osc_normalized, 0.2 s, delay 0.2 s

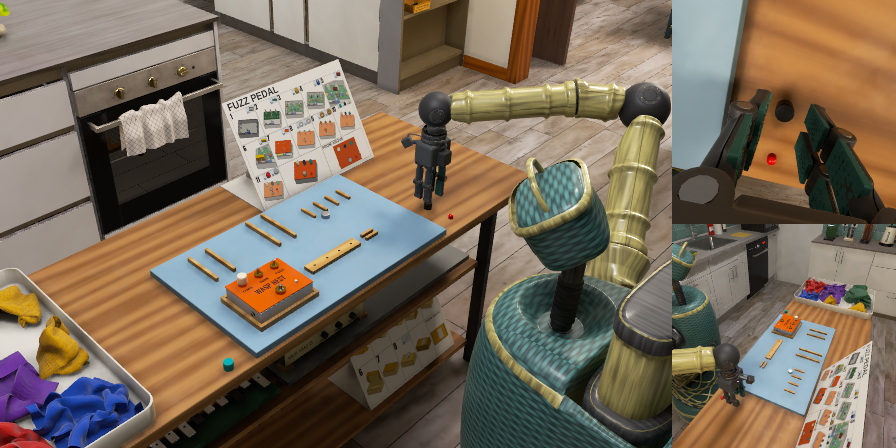R 626 -304 56, 0 1 -100, 4 -100 0, 36. Base. Camera -418 999 1080, 60 -56 -57, -68 -73 0

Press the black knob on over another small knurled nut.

[-0.003, 0.002, -0.008, 0.000, 0.000, 0.000, 0.48, 0.000, 0.000, 0.000]
